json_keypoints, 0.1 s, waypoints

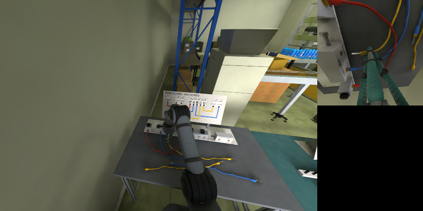R 622 201 55, 0 0 -100, -74 -67 0, 18. Base. Camera 26 184 856, 80 14 -58, 17 -99 0
{"arm": {"points": [622.3, 200.8, 174.6, 636.1, 213.8, 54.6, 607.9, 188.2, 54.6]}, "base": [0.0, 0.0, 0.000]}

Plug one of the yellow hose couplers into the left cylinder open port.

{"arm": {"points": [640.3, 199.7, 168.6, 651.8, 210.5, 48.6, 629.0, 189.7, 48.5]}, "base": [0.0, 0.1, 0.000]}
